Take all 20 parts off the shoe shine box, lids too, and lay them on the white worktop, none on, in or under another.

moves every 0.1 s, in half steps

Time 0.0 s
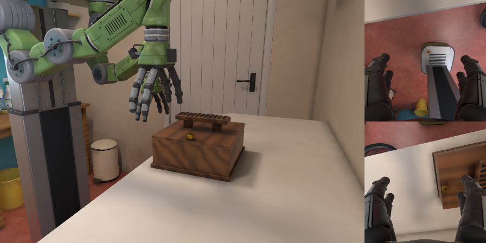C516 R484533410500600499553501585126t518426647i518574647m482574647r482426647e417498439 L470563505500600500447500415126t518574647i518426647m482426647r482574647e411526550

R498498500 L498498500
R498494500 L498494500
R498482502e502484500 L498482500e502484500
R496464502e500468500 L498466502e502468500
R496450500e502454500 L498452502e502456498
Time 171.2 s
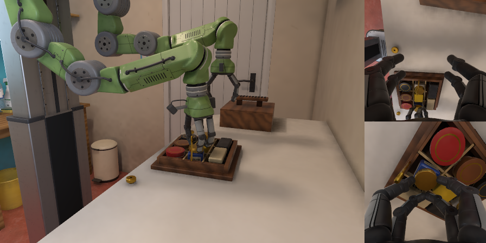C516 R513567428510599504460501592037t518475647i518528646m482505646r482495646e431519435 L539544501500600501596500472079t519548646i518452647m482452647r482548646e464493520

R495498504502462499500
R495498504500464500500
R495498504500464500500
R496498506500462500500
R495498504500462500500
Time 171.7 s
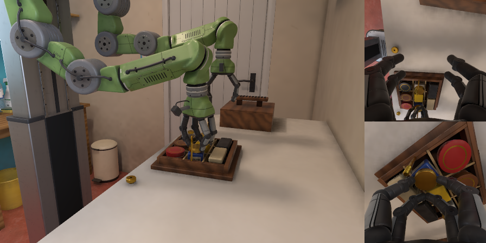C516 R512567430509599507434500575036t518475647i518527646m482505646r482495646e431518434 L539544501500600501596500472079t519548646i518452647m482452647r482548646e464493520

R495498504500464500500
R493500503500464500500
R491498504500462500500
R491498504500462500500
R493500503500464500500
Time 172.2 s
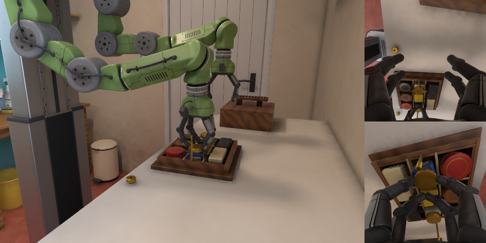C516 R511567431506599509412501548036t518475647i518527646m482505646r482495646e432517434 L539544501500600501596500472079t519548646i518452647m482452647r482548646e464493520

R493500503500464500500
R492500501501464502500
R490500502501464502500
R489498500500462500500
R489498500502462499500
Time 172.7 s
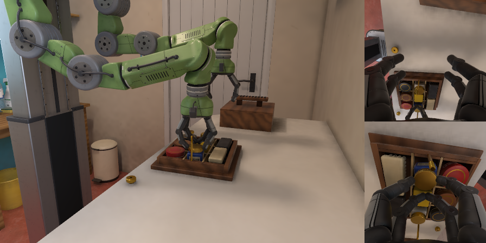C516 R509567431502599511401501512036t518475647i518527646m482505646r482495646e432515434 L539544501500600501596500472079t519548646i518452647m482452647r482548646e464493520

R489498500500464500500
R492500501500464500500
R492500501500462500500
R492498501501464502500
R494498500501464502500
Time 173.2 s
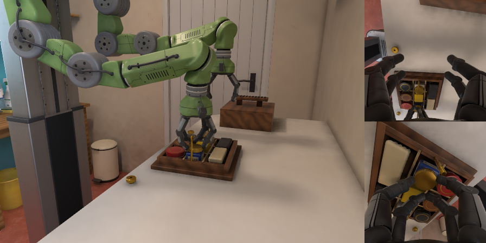C516 R508567431498599511403500478036t518475647i518527646m482505646r482495646e433513434 L538544501500600501596500472079t519548646i518452647m482452647r482548646e464493520

R494498500500466500500
R493500499500470500500
R493500499500476500500
R496498500500482500500
R496500500500488500500
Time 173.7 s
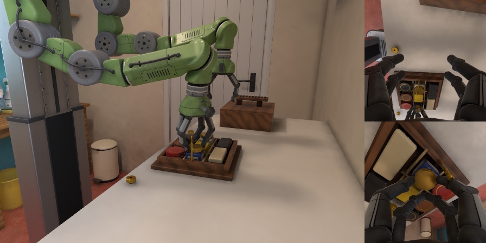C516 R507567431495599510411500455036t518475646i518527646m482505646r482495646e434512434 L539544501500600501596500472079t519548646i518452647m482452647r482548646e464493520

hold
hold
hold
R496496502
R496492502
R498490501
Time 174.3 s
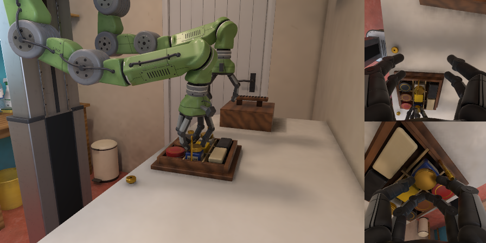C516 R506566431495599510412500452036t518475647i518527646m482505646r482495646e433512434 L539544501500600501596500472079t519548646i518452647m482452647r482548646e464493520

R497490499
hold
hold
hold
hold
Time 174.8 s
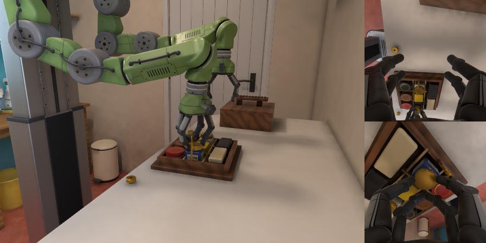C516 R506565431495599510412500452036t518475646i518527646m482505646r482495646e434511434 L539544501500600501596500472079t519548646i518452647m482452647r482548646e464493520

hold
R500502500
R500506500
R498506501
R498504501
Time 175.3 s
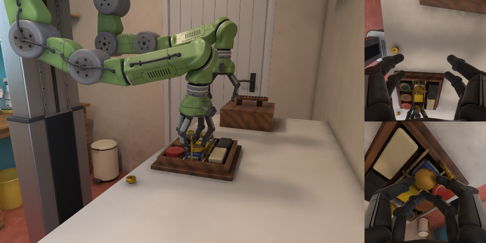C516 R507567431495599510412500452036t518475646i518527646m482505646r482495646e434511434 L539544501500600501596500472079t519548646i518452647m482452647r482548646e464493520

hold
R498502501
hold
hold
Rt500513496i500482495m500484492r500516492
Rt500504499i500494499m500494498r500506498
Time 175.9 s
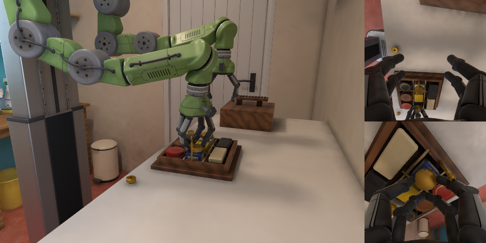C516 R507567431495599510412500452037t518475646i518528646m482505646r482495646e434512434 L538544501500600501596500472079t519548646i518452647m482452647r482548646e464493520

Rt500499500i500501500m500501500r500499500
Rt500498500m500501500r500499500
Rt500498500i500501500m500501499r500499499
Rt500497500i500501500m500502499r500498499
Rt500495500i500504500m500507500r500493500
Rt500490500i500511500m500519501r500481501
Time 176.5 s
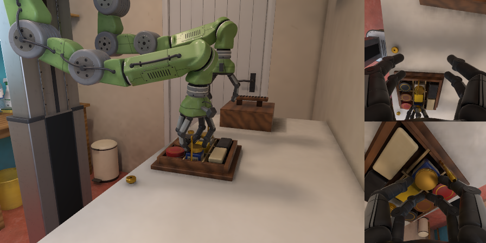C516 R507567431495599510412500452045t518471646i518532647m482509645r482491645e434512434 L539544501500600501596500472079t519548646i518452647m482452647r482548646e464493520

Rt500490500i500512500m500525501r500475501
R497498499t500494500i500506500
Rt500499500i500500499m500511500r500489500
Rt500503500i500497500
Ri500496500m500502500
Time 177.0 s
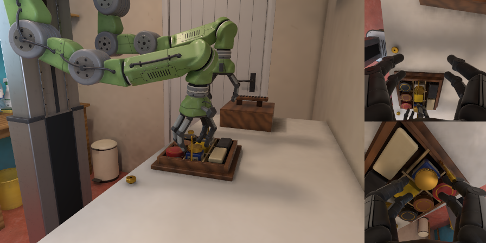C516 R507567431495599510412500452060t518463646i518539646m482534647r482466647e434512434 L539544501500600501596500472079t519548646i518452647m482452647r482548646e464493520

Ri500496500r500499500
R498498501500502500500i500496500
R500498500500514500500
R500500500500528500500
R503500501500542500500
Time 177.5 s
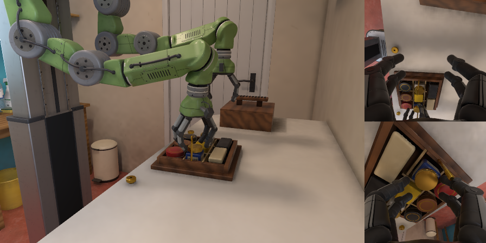C516 R507567431496599511408500461055t518465646i518535646m482535647r482465647e434512434 L539544501500600501596500472079t519548646i518452647m482452647r482548646e464493520

R505498502500554500500
R504498500499558498500
R504498500499558498500
R504498500500558500500
R506498500500560500500
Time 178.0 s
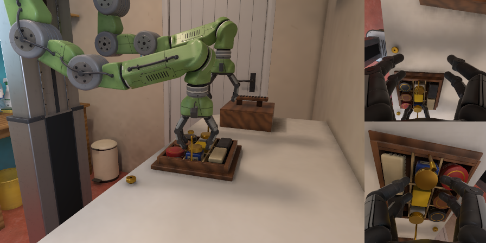C516 R510567431502599511402500518055t518465646i518535646m482535647r482465647e433515434 L539544501500600501596500472079t519548646i518452647m482452647r482548646e464493520

R506498498500558500500
R505498496500558500500
R505498496500558500500
R505498496500560500500
R503498497499558498500
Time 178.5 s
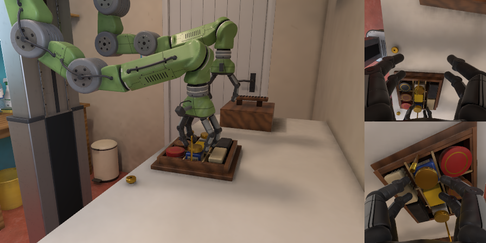C516 R512567430507599508425500567055t518465646i518535646m482535647r482465647e432517434 L539544501500600501596500472079t519548646i518452647m482452647r482548646e464493520

R500500496499558498500
R500500496500558500500
R501500493500558500500
R501498493500552500500
R500500494500544500500
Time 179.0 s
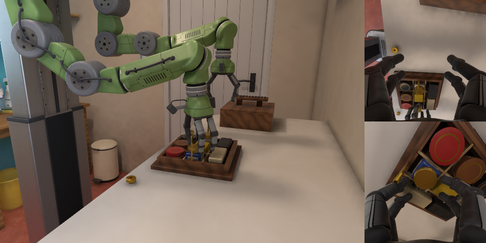C516 R513567428510599503467501595055t518465646i518535646m482535647r482465647e431519435 L539544501500600501596500472079t519548646i518452647m482452647r482548646e464493520

R498498496500532500500
R497498497500524500500
R497498499
hold
hold
Rt500505500i500495500m500495500r500505500
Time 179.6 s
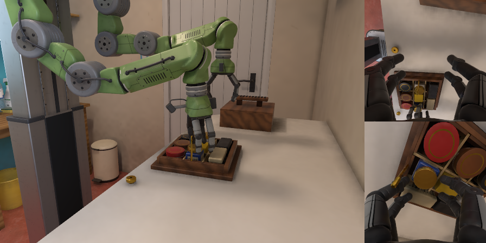C516 R513567428511599501481501598054t518465646i518535647m482535647r482465647e431520435 L539544501500600501596500472079t519548646i518452647m482452647r482548646e464493520

hold
Rt500505500i500495500m500495500r500505500
Rt500505500i500495500m500495500r500505500
Rt500505500i500495500m500495500r500505500
Rt500505500i500495500m500495500r500505500
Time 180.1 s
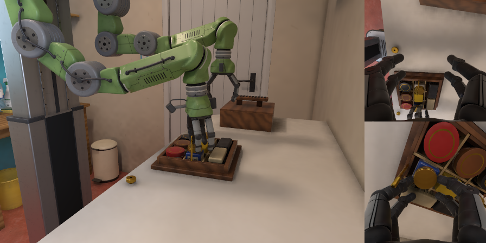C516 R513567428511599501481501598041t518472647i518529647m482527647r482473647e431520435 L539544501500600501596500472079t519548646i518452647m482452647r482548646e464493520

Rt501500500i500501500m500495500r500505500
Rm500495500r500505500
Rm500495500r500505500
Ri500499500m500495500r500505500
Rm500495500r500505500
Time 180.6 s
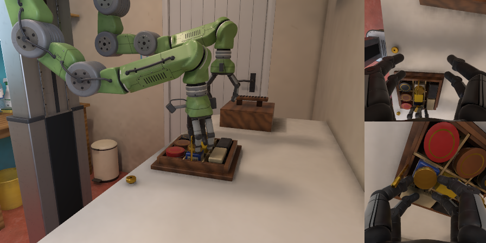C516 R513567428511599501481501598042t519472647i518530647m482519647r482481647e431520435 L539544501500600501596500472079t519548646i518452647m482452647r482548646e464493520

Rm500495500r500505500
Rm500495500r500505500
Rm500495500r500505500
Rm500495500r500505500
Rm500495500r500505500
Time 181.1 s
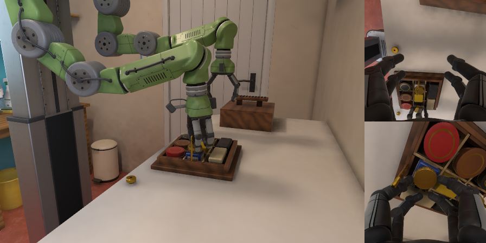C516 R513567428511599501481501598042t519472647i518529647m482512647r482488647e431520435 L539544501500600501596500472079t519548646i518452647m482452647r482548646e464493520

Rm500495500r500505500
Rm500495500r500505500
Rm500495500r500505500
Rt500504499i500494499m500495498r500505498
R498498501500496500500t500511497i500485496m500488493r500512493
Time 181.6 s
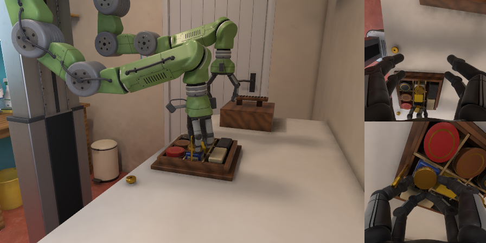C516 R513567428511599502481501598040t519473647i518528647m482506647r482494647e431520435 L539544501500600501596500472079t519548646i518452647m482452647r482548646e464493520

R496498502500488500500t500516495i500477492m500480488r500519488
R496498502502478499500t500517495i500476492m500480489r500520489
R496498502502470499500i500476492m500480489r500520489
R497498503499464498500
R495496504499462498500
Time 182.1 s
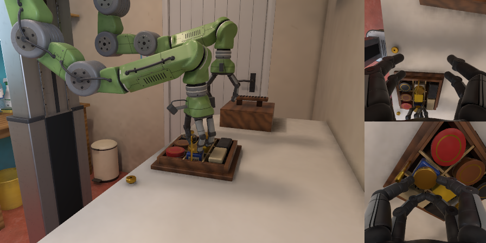C516 R513567429510599504457501590037t519474646i518527646m482505645r482495645e431519434 L539544501500600501596500472079t519548646i518452647m482452647r482548646e464493520

R495496504500464500500
R495496504500464500500
R495498504500462500500
R493498505500462500500
R493496503500464500500
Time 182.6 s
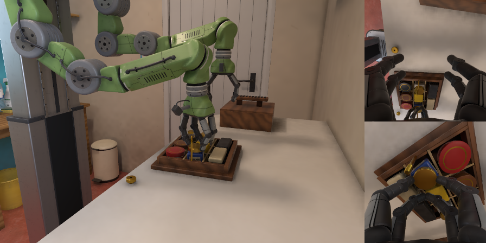C516 R512567430508599508429501570037t519474646i518527646m482505645r482495645e431518434 L539544501500600501596500472079t519548646i518452647m482452647r482548646e464493520

R493496503500464500500
R493496503500462500500
R493498505500462500500
R493498503500464500500
R493496503500464500500
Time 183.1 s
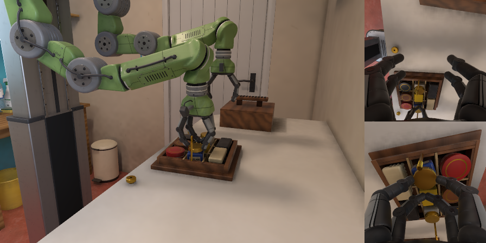C516 R511566431505599510409501542037t519474646i518527646m482505645r482495645e432517434 L539544501500600501596500472079t519548646i518452647m482452647r482548646e464493520

R492496501500464500500e506484498
R493498503501462502500
R492498501501462502500
R492496501500464500500
R491498499500464500500
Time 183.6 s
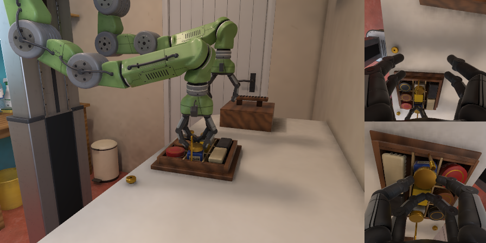C516 R509566431501599511400500509037t519474646i518527646m482505645r482495645e433514434 L539544501500600501596500472079t519548646i518452647m482452647r482548646e464493520

R491498499500464500500
R491496499500464500500
R492498501500462500500
R492498501500462500500
R492496501500464500500
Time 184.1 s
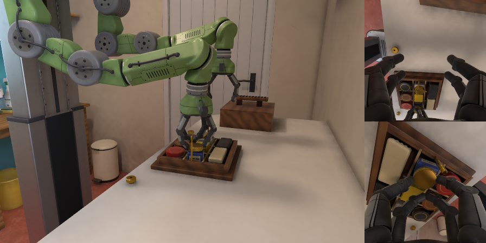C516 R507566431497599511403500474037t519474646i518527646m482505645r482495645e433512434 L539544501500600501596500472079t519548646i518452647m482452647r482548646e464493520

R493496499500466500500
R495498498500470500500
R497498497500476500500
R497498497500482500500
R497496497500488500500
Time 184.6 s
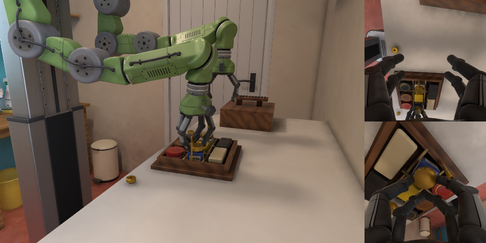C516 R507566431495599510412500453037t519474646i518527646m482505645r482495645e434511434 L539544501500600501596500472079t519548646i518452647m482452647r482548646e464493520

hold
hold
hold
R496502502
R496504502
R496504500
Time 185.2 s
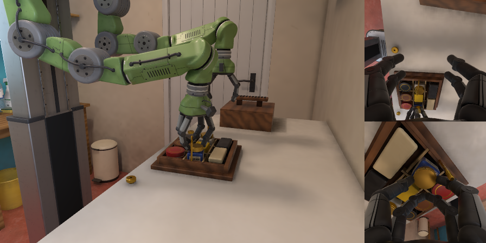C516 R506566431494599510412500452037t519474646i518527646m482505645r482495645e434511434 L539544501500600501596500472079t519548646i518452647m482452647r482548646e464493520

R497504499
hold
hold
Rt499513496i500482495m500485492r500515492
Rt500504499i500494499m500495498r500505498
Rt500499500i500501500m500501500r500499500
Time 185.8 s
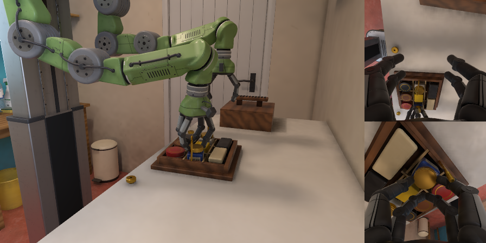C516 R507567430495599510412500452038t519474646i518527646m482506645r482494645e434511434 L539544501500600501596500472079t519548646i518452647m482452647r482548646e464493520

Ri500501500m500501500r500499500
Rt500498500i500501500m500501500r500499500
Rt500498500i500502500m500502500r500498500
Rt500494500i500505500m500507500r500493500
Rt500489500i500511500m500519501r500481501
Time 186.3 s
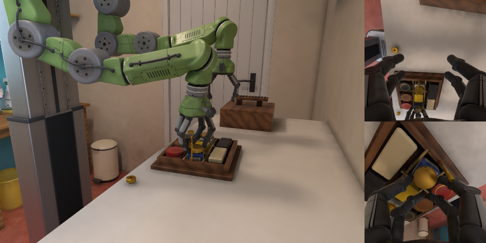C516 R506567430494599510412500452048t519468647i518532646m482512646r482488646e434511434 L539544501500600501596500472079t519548646i518452647m482452647r482548646e464493520

Rm500525501r500475501
Rt500496500i500505500
Rt500501500i500499500
Rt500503500
Rt500503500i500496500r500498500
Rm500501500
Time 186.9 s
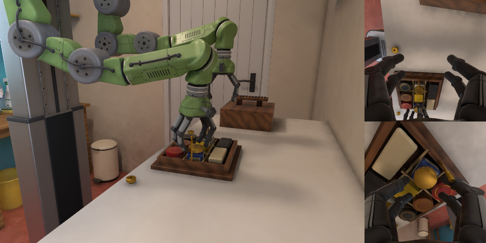C516 R506567430494599510412500452058t519464647i518537647m482534647r482466647e434511434 L539544501500600501596500472079t519548646i518452647m482452647r482548646e464493520

R498498501499502498500
R501498502499514498500
R501498502500528500500
R503500503500542500500
R505500502500554500500
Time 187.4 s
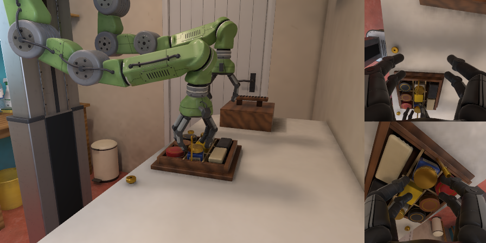C516 R508567431497599511403500474055t519464647i518535647m482535647r482465647e433512434 L539544501500600501596500472079t519548646i518452647m482452647r482548646e464493520

R507498501500558500500
R506498500500558500500
R506498500500558500500
R506498498500558500500
R506498498500558500500
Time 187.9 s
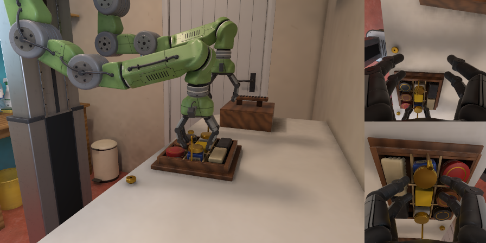C516 R510567431503599511404500528055t519464647i518535647m482535647r482465647e433515434 L539544501500600501596500472079t519548646i518452647m482452647r482548646e464493520

R505498496500560500500
R505496496499560498500
R503498497499558498500
R503498497500558500500
R504498494500558500500
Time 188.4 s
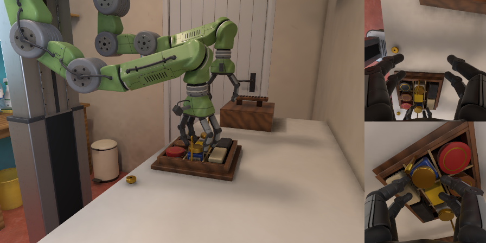C516 R512567430508599507433500574055t519464647i518535647m482535647r482465647e431517434 L539544501500600501596500472079t519548646i518452647m482452647r482548646e464493520

R503498492500558500500
R501500493500558500500
R501498493500552500500
R500496494500544500500
R498498496500534500500
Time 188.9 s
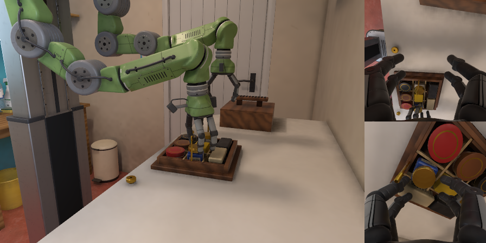C516 R513566428511599503474500597055t519464647i518535647m482535647r482465647e431519434 L539544501500600501596500472079t519548646i518452647m482452647r482548646e464493520

R497498499500524500500
R497498499
hold
R497500499500500500500
hold
Rt500503500i500497500m500497500r500503500
Rt500505500i500495500m500495500r500505500
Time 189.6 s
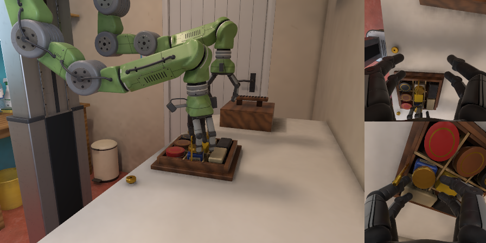C516 R514566427511599502481500598052t519466647i518534647m482533647r482466647e431519435 L539544501500600501596500472079t519548646i518452647m482452647r482548646e464493520

Rt500505500i500495500m500495500r500505500
Rt500505500i500495500m500495500r500505500
Rt500505500i500495500m500495500r500505500
Rt499500500i500495500m500494500r500505500
Ri500495500m500494500r500505500
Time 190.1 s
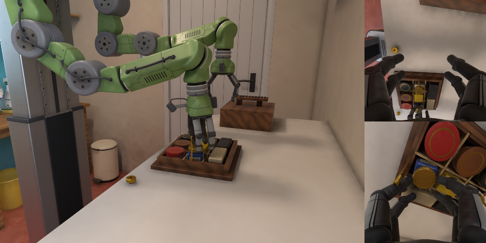C516 R514566427511599502481500598041t518470647i518527647m482525647r482474647e431519435 L539544501500600501596500472079t519548646i518452647m482452647r482548646e464493520

Ri500500499m500494500r500505500
Ri500501500m500494500r500505500
Rm500494500r500505500
Rm500494500r500505500
Rm500494500r500505500
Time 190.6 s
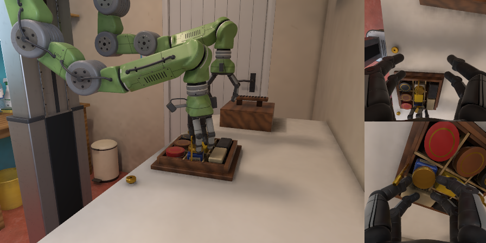C516 R514567427511599502481500598043t518469647i518528647m482516647r482481647e431519435 L539544501500600501596500472079t519548646i518452647m482452647r482548646e464493520

Rm500494500r500505500
Rm500494500r500505500
Rm500494500r500505500
Rm500494500r500505500
Rm500494500r500506500
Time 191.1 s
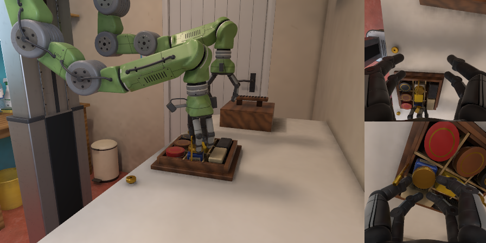C516 R514566427511599502481500598043t518469647i518528647m482508647r482489647e431519435 L539544501500600501596500472079t519548646i518452647m482452647r482548646e464493520

Rr500506500
Rr500506500
Rt500504499i500494499m500494497r500505498
Rt500511497i500485496m500485492r500513493
R496498502500492500500t500516495i500478492m500478487r500520488
R497498503500482500500t500517496i500477492m500477487r500521488
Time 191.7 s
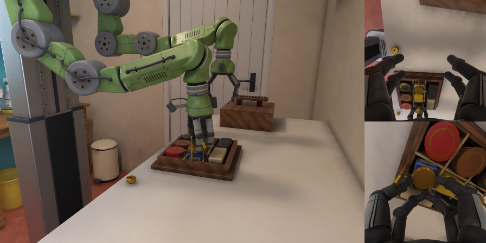C516 R513567428510599502479500598037t518471646i518525646m482504646r482494646e431519435 L539544501500600501596500472079t519548646i518452647m482452647r482548646e464493520

R497498503499472498500t500517495m500477487r500521488
R497498503499466498500
R495498504500464500500
R495498504500464500500
R495498504500462500500
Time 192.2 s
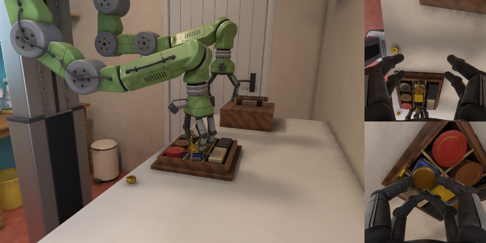C516 R513567429510599505451501587037t518472646i518525646m482504646r482494646e431518434 L539544501500600501596500472079t519548646i518452647m482452647r482548646e464493520

R493498505500462500500
R493498505500464500500
R495498504500464500500
R495498504500462500500
R493498505502462499500
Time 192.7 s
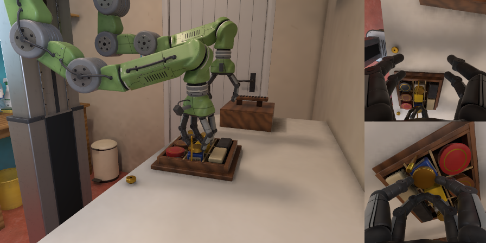C516 R512566430507599508424500565037t518472646i518525646m482504646r482494646e432517434 L539544501500600501596500472079t519548646i518452647m482452647r482548646e464493520

R493496503502464499500
R494498502500464500500
R494498502500462500500
R494498502500462500500
R494500502500464500500
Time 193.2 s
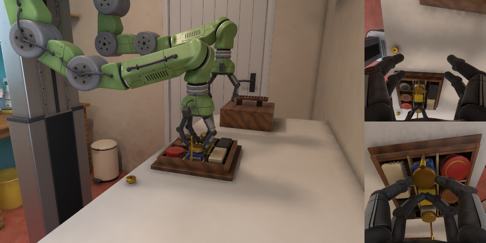C516 R510566431504599511406500535037t518472646i518525646m482504646r482494646e432516434 L539544501500600501596500472079t519548646i518452647m482452647r482548646e464493520

R494498502499464498500
R494498502499462498500
R494500500500462500500
R492502501501464502500
R491502499501464502500t500514496i500477492
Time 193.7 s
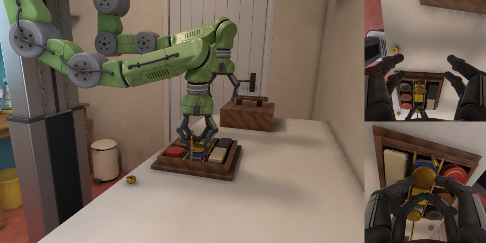C516 R509566431501599511400501502035t518474646i518525646m482504646r482494646e433514434 L538544501500600501596500472079t519548646i518452647m482452647r482548646e464493520

R491502499500462500500
R489504500500462500500
R489504500501464502500
R491504499501464502500
R492504497501468502500t500511497i500481493m500480489r500518490
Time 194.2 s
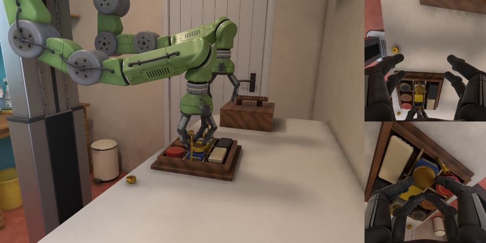C516 R508565431497599511405501468034t518474645i518524646m482504646r482494646e434512434 L538544501500600501596500472079t519548646i518452647m482452647r482548646e464493520

R491504499501472502500t500506499i500487496m500487494r500512494
R493504499501478502500t500502500i500493498m500491496r500507497
R496502500500484500500
R496504500
R496504500m500491496
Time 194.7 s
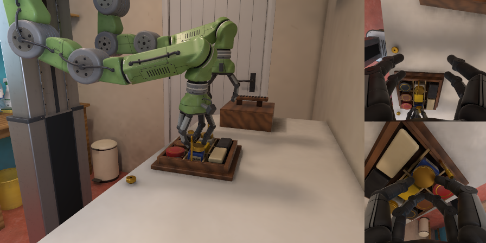C516 R507565431496599510412501452035t518473646i518525646m482504646r482493646e434511434 L539544501500600501596500472079t519548646i518452647m482452647r482548646e464493520

hold
hold
R498498501500500500500 L497494499
hold
hold
